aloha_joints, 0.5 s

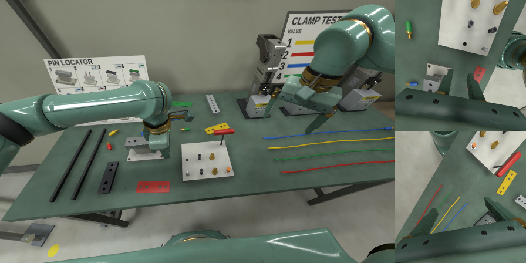R joints 116 67 -96 121 -118 117 -126, 400 -303 214, 0 0 -100, 63 78 0, 110. L joints 89 27 -86 116 121 -115 36, 397 73 114, 0 1 -100, -100 -1 0, 33. Torso joints 319. Base. Camera 150 -8 500, 63 -6 -77, -10 -100 0
[1.559, 0.475, -1.497, 2.018, 2.120, -2.009, 0.636, 0.30, 2.021, 1.175, -1.682, 2.119, -2.054, 2.042, -2.199, 1.00, 0.319, 0.000, 0.000, 0.000]

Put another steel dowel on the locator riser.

[1.500, 0.269, -1.574, 2.054, 2.013, -1.970, 0.861, 0.30, 2.023, 1.175, -1.681, 2.120, -2.054, 2.043, -2.199, 1.00, 0.319, 0.000, 0.000, 0.000]
